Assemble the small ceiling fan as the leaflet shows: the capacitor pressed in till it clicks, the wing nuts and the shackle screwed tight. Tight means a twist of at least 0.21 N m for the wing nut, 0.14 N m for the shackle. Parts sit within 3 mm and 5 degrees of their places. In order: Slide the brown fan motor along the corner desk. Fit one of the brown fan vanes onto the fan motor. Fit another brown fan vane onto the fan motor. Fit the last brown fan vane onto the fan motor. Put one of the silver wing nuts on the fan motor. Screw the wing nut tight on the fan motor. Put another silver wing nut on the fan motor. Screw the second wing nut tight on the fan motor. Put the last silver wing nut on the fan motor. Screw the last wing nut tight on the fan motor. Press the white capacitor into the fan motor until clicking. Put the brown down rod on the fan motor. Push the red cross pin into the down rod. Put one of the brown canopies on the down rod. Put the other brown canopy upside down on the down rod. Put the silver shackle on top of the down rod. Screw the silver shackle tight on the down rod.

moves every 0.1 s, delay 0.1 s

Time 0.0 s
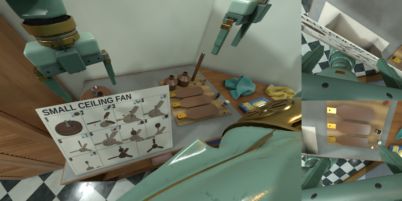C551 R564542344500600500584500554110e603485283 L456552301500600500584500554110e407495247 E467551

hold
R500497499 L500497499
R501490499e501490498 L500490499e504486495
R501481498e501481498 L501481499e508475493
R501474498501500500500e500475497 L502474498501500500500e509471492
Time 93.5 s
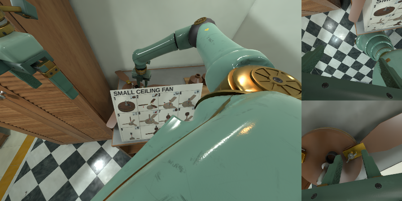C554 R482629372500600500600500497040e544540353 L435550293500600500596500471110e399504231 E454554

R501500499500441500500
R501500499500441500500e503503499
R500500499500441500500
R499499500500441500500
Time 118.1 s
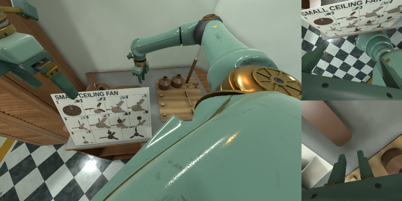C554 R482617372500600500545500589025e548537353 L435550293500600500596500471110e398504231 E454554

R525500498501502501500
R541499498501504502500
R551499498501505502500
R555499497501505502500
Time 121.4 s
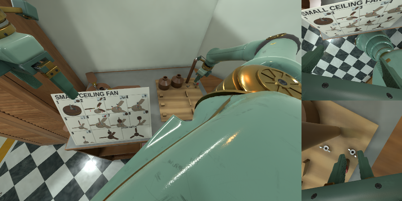C554 R585639395489599511574500568025e594542331 L435550293500600500596500471110e398504231 E454554

R500508501
hold
hold
hold
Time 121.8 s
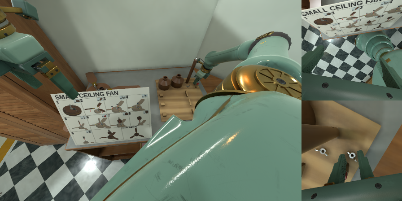C554 R585642395490599511573500568025e592542333 L435550293500600500596500471110e398504231 E454554

R499503500
R499508500500499500500
R499510500
R500509501
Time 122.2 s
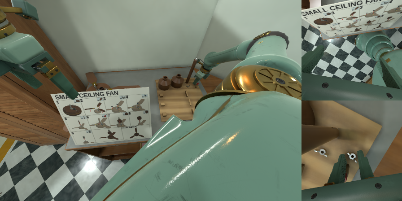C554 R584644395489599511573500568025e589542335 L435550293500600500596500471110e398504231 E454554

R500505501
hold
hold
hold
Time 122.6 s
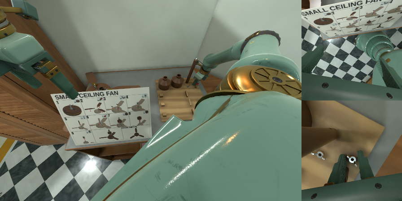C554 R584646396489599511573500568025e588542336 L435550293500600500596500471110e398504231 E454554

hold
hold
R500500499
hold
R500500499
hold
hold
R500499499500500500476
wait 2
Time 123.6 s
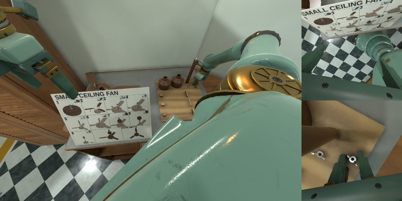C554 R584646395490599511573500568012e588542336 L435550293500600500596500471110e398504231 E454554

R500500500
R500495500
R502485499
R503474498
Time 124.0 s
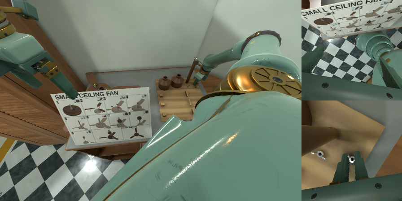C554 R584645395490599511573500569012e591542334 L435550293500600500596500471110e398504231 E454554

R504466497e524495478
R502458496
R500452495499499500500
R497456491500497500500
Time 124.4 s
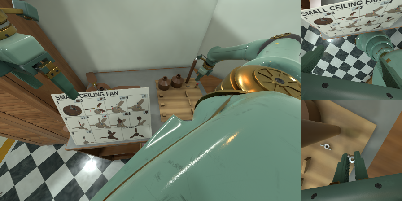C554 R585630394490599511573500568012e600541324 L435551294500600500596500471110e398504231 E454554

R493469483500494500500
R490483474499491500500
R488492466499489500500
R487497460499487500500
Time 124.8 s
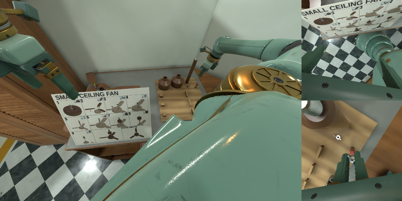C554 R582618386489599510566499575012e607539313 L435551294500600500596500471110e398504231 E454554

R486499457499486501500
R487500461499487501500e511501474
R490500469499489501500
R493500479499493501500
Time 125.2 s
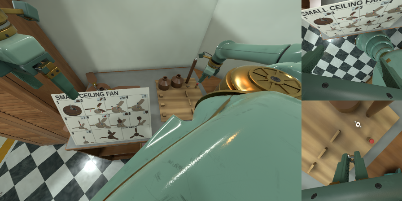C554 R578617370488599508551499586012e613538302 L435550293500600500596500471110e398504231 E454554

R497500490499496500500
hold
hold
hold
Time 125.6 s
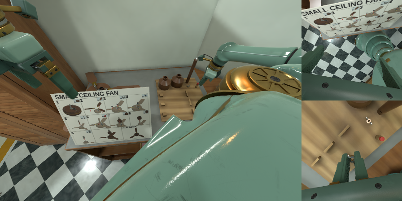C554 R577617366487599507546500589012e613537301 L435550293500600500596500471110e398504231 E454554

B502503500
B507508500
B513515500
B517521500
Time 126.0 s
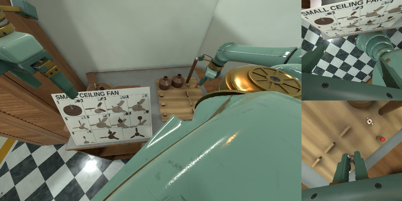C554 R576617366487599507546500589012e611537301 L435550293500600500596500471110e396504231 E454554

B521526499
R499499499 B525530499
B528533499
B530536499
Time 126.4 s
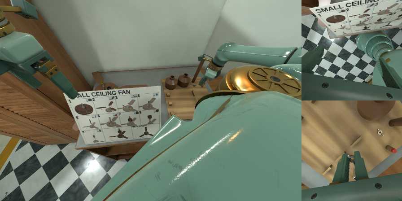C554 R576617366487599507546500589012e610537301 L435550293500600500596500471110e396504231 E454554

B532538499
B532538500
B531537500
B530536499
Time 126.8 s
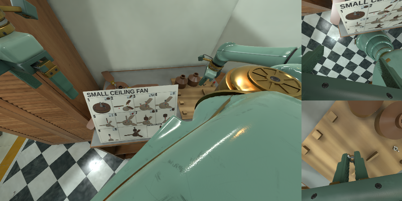C554 R576617366487599507546500589012e611537301 L435550293500600500596500471110e396504231 E454554

B527533499
B524529500
B520524500
B515518499
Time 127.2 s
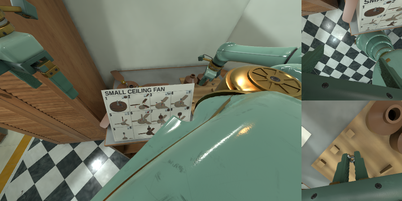C554 R577617366487599507546500589012e612537301 L435550293500600500596500471110e397504231 E454554

B510512500
B506507500
hold
hold
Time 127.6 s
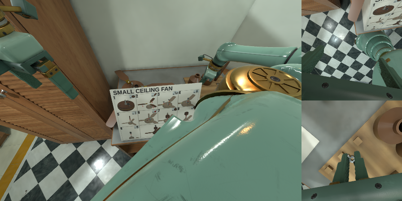C554 R576617366487599507546500589012e613537301 L435550293500600500596500471110e399504231 E454554

hold
R487499502500494500500
R472499504500487500500
R459500506500480500500
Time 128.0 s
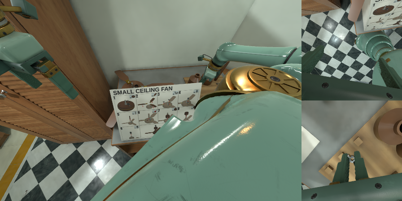C554 R573617367487599506541500591012e611537305 L435550293500600500596500471110e398504231 E454554

R450500507500476500500
R444499507500473500500e479505539
R442498508500472500500e475505540
R443498509500472501500e470503541
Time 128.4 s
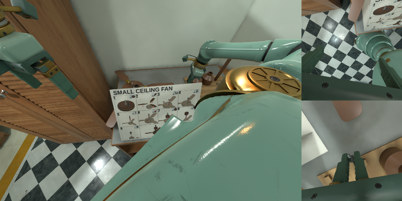C554 R551617370486599501506500600012e603539321 L435550293500600500596500471110e398504231 E454554

R443499509500473501500
R444499509500473500500
R444498508500473500500
R445498507500472501500
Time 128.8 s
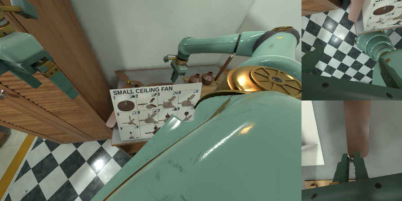C554 R527616374487599494465501594012e587539338 L435550293500600500596500471110e398504231 E454554

R445499506501472501500
R444500506501473501500
R444500507501473500500e445499524
R444498507501473500500
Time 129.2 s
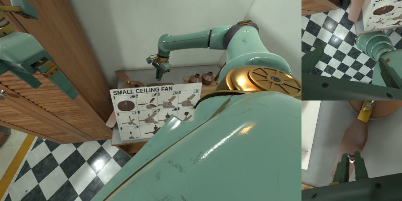C554 R503616377490599489430501572012e565539349 L435550293500600500596500471110e398504231 E454554

R444497507501473500500
R444499506500472501500
R444500507500472501500
R445501509501473500500
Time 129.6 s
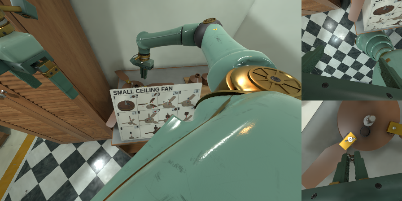C554 R479616380495599485407501537012e538541353 L435550293500600500596500471110e399504231 E454554

R448503509502475500500
R458510508501479501500
R471519506501485501500
R485523504501492500500
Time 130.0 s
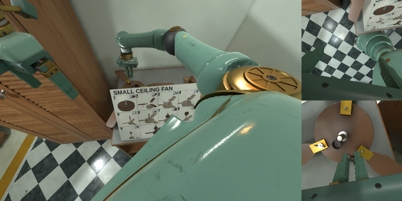C554 R459619383500599484400500503012e513548348 L435550293500600500596500471110e399504231 E454554

R495522503501497500500
R500514503
hold
hold
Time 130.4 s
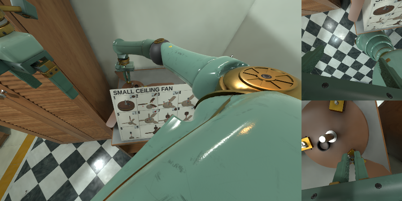C554 R456627384501599485400500498012e507553345 L435550293500600500596500471110e399504231 E454554

hold
hold
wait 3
R501500501
R501501501
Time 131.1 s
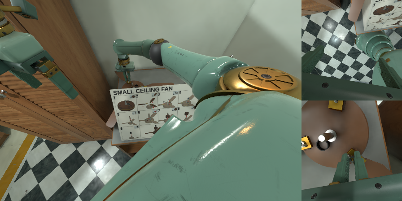C554 R456627384501599485400500499012e507553345 L435550293500600500596500471110e399504231 E454554

R501503501
R501504501
R500504500
R500504499
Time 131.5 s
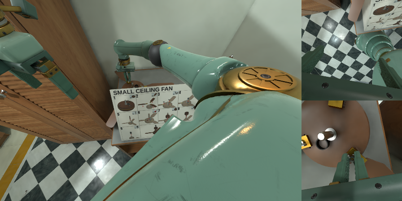C554 R456628385501599485400500499012e505554344 L435550293500600500596500471110e399504231 E454554

R501504499
R501506499
R500500500
hold
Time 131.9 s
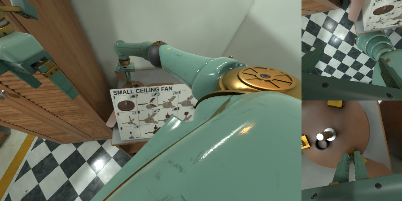C554 R456628385500599485400500499012e505554344 L435550293500600500596500471110e398504231 E454554

hold
hold
hold
hold
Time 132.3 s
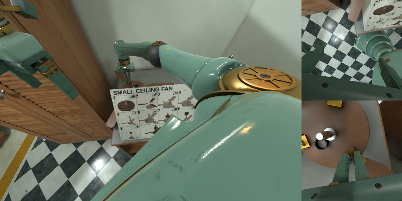C554 R456628385500599485400500499012e505554344 L435550293500600500596500471110e399504231 E454554

R501499498
hold
R501498498
R500498498499500500500
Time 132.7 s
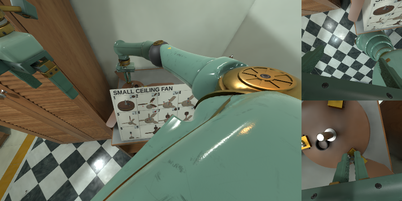C554 R456628384501599485400500499012e507554344 L435550293500600500596500471110e399504231 E454554

hold
R500502499
R500503500
R501504500
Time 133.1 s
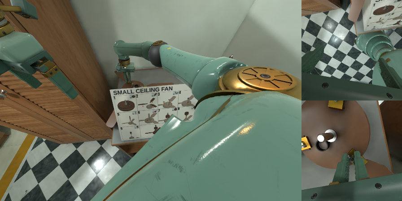C554 R456628384500599484400500499012e505554344 L435550293500600500596500471110e399504231 E454554

R501505499
R501504499
R501503499
hold
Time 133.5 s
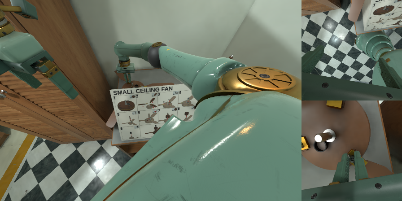C554 R456630384500599484400500499012e505555343 L435550293500600500596500471110e399504231 E454554

R501502499
hold
hold
R501502499500511500500
R500502499500522500500
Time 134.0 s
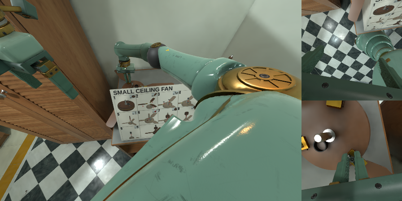C554 R456630384500599484400500500012e506555344 L435550293500600500596500471110e399504231 E454554

R500502500500527500500
R500502500500527500500
R500502500500527500500
R499502500499527500500
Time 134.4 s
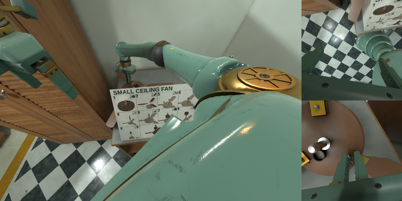C554 R456630384494599486407500538012e511554347 L435550293500600500596500471110e398504231 E454554

R499502500499528500500e508495504
R499502501500528500500
R499502501500527499500
R499502501500527500500
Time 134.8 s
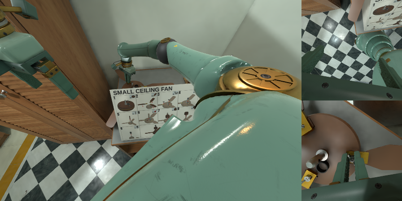C554 R455630385489599489430500571012e515552348 L435550294500600500596500471110e398504231 E454554

R499502501500527500500
R500502501500526500500
R500502500499517500500
R500502500
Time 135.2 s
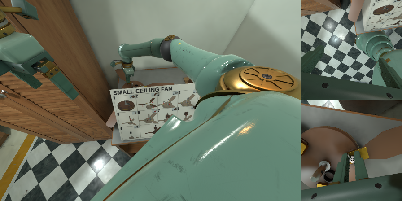C554 R455630385486599494460500592012e518551350 L435550293500600500596500471110e398504231 E454554

hold
hold
R500500500
hold
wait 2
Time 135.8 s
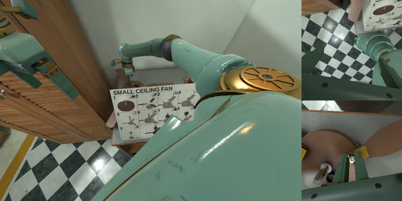C554 R455630385486599493462501593012e518551349 L435550293500600500596500471110e398504231 E454554

R500500500500500500528
hold
hold
hold
R501498500501498499500
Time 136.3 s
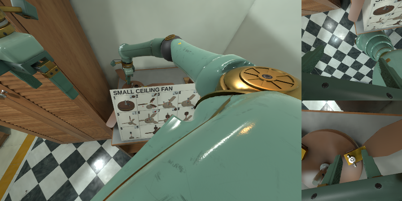C554 R455630385486599493462501593040e518551349 L435550293500600500596500471110e398504231 E454554

R502496500502492497500
R503495500504483494500
R503497501506474491500
R502498501506474491500
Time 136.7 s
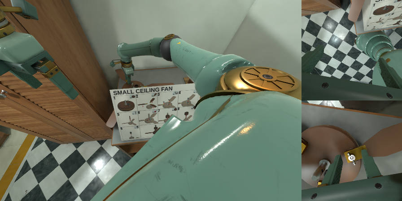C554 R456629385493600496447500585040e515550348 L435550293500600500596500471110e398504231 E454554

R502499500504485494500
R501500500502495498460
hold
hold
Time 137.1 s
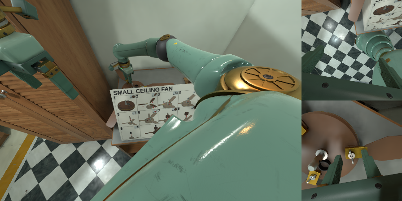C554 R456629386500600500431500572014e513550348 L435550293500600500596500471110e398504231 E454554

hold
hold
hold
R500499499500514500500
R500499499500529500500
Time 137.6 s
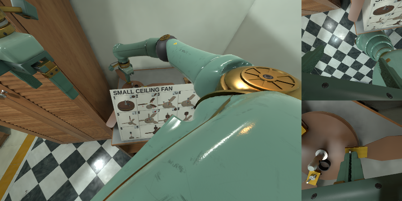C554 R456629386500600500433500574002e513550348 L435550293500600500596500471110e398504231 E454554

R500500499500542500500e498494500
R500500499500550500500
R500499499500554500500
R500499500500555500500
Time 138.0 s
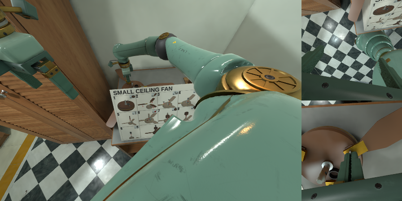C554 R456629385500600500491500600002e513548348 L435550293500600500596500471110e398504231 E454554

R500499500500556500500e498494499
R500499500500556500500
R501499500500555500500
R501499500500555500500e497493500
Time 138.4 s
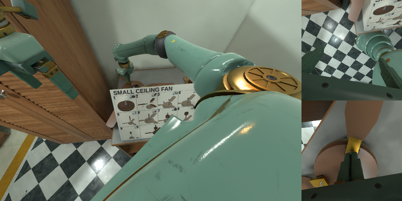C554 R456629385500600500567500574002e512546348 L435550293500600500596500471110e398504231 E454554

R501499500500555500500
R501499500500555500500
R501499500500555500500
R501500500500556500500e501501500
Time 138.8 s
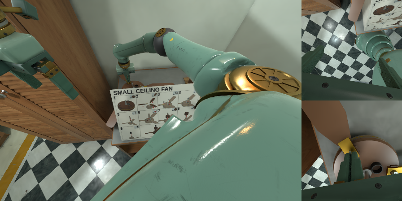C554 R456629385499600500600501502002e511544348 L435550293500600500596500471110e399504231 E454554

R501500500500555500500
R502500501500555500500
R502500501500555500500e501503501
R502500500500554500500
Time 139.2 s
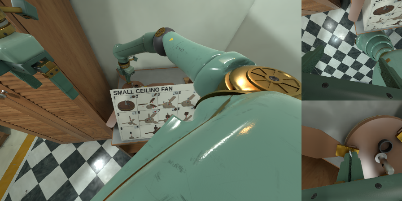C554 R456629386500600500570500429002e511545348 L435550293500600500596500471110e399504231 E454554

R502499500500547500500
R502499500500536500500
R501499500500520500500
hold
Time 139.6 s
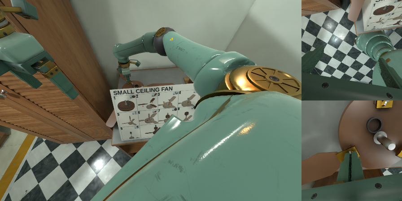C554 R456629386500600500516500401002e511544348 L435550293500600500596500471110e399504231 E454554

hold
hold
R501499499500500500538
hold
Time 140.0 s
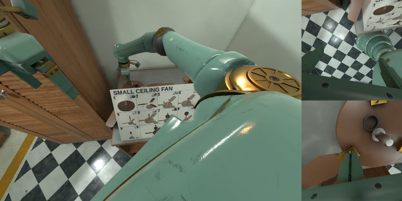C554 R456629386499600500514500401003e511544348 L435550293500600500596500471110e399504231 E454554

hold
hold
R500500500500493500500
R500500500500479500500
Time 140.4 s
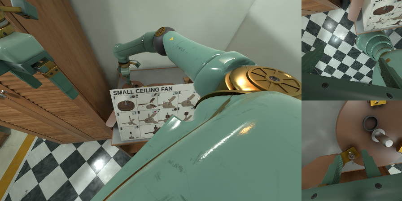C554 R456629386500600500515500401040e511544348 L435550293500600500596500471110e398504231 E454554

R501500499500464500500
R501499499500452500500e501502501
R500499499500446500500
R500499500500444500500
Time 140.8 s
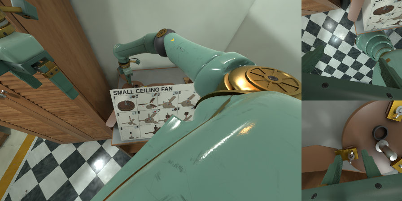C554 R456629386500600500566500425040e511545348 L435550293500600500596500471110e398504231 E454554

R501499500500444500500
R500499500500444500500
R499500500500444500500
R500500500500444500500e500503499
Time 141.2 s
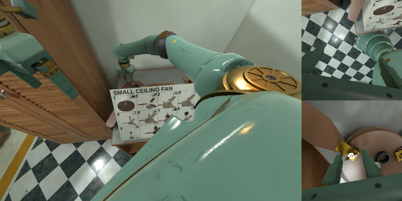C554 R456629386500600500600500498040e512549348 L435550293500600500596500471110e398504231 E454554

R500499500500443500500
R500499500500443500500
R500501499500443500500
R500500499500444501500
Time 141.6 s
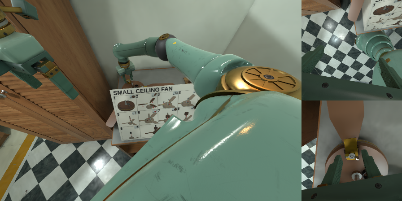C554 R456629386500600499568500573040e513551348 L435550293500600500596500471110e398504231 E454554

R500500499500444500500e502502499
R500499500501444500500
R500498500500443500500
R501499499500443500500
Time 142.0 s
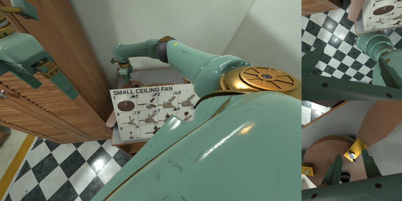C554 R456629386500600500491500600040e514552348 L435550293500600500596500471110e398504231 E454554

R501500499500443500500
R501500500500444500500e501502500
R500500500500444500500
R499500499500443500500
